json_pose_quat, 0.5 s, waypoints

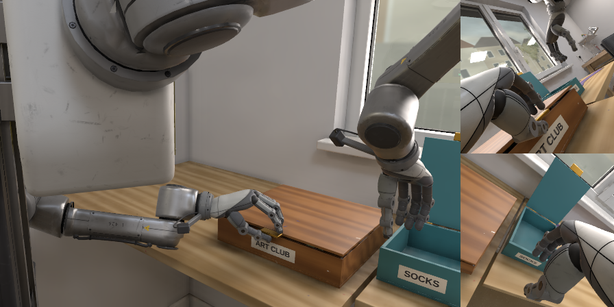R 542 -71 177, 0 0 -100, 95 30 0, 49, tips 13 18 134, 25 84 135, 7 83 135, -11 84 131. L 417 155 83, 66 -35 -66, -59 30 -75, 19, tips 16 -33 134, 25 -68 136, 7 -68 135, -11 -69 132. Base. Camera -4 -558 471, 39 89 -25, 92 -40 2
{"right": {"position": [0.542, -0.071, 0.177], "rotation": [0.001, 0.591, 0.807, -0.001], "gripper": 0.049, "thumb": [0.013, 0.018, 0.134], "index": [0.025, 0.084, 0.135], "middle": [0.007, 0.083, 0.135], "ring": [-0.011, 0.084, 0.131]}, "left": {"position": [0.417, 0.155, 0.083], "rotation": [0.210, -0.473, 0.778, -0.355], "gripper": 0.019, "thumb": [0.016, -0.033, 0.134], "index": [0.025, -0.068, 0.136], "middle": [0.007, -0.068, 0.135], "ring": [-0.011, -0.069, 0.132]}, "base": [0.000, 0.000, 0.000]}

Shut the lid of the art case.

{"left": {"position": [0.417, 0.154, 0.074], "rotation": [0.219, -0.469, 0.779, -0.353], "gripper": 0.018, "middle": [0.007, -0.069, 0.135]}}
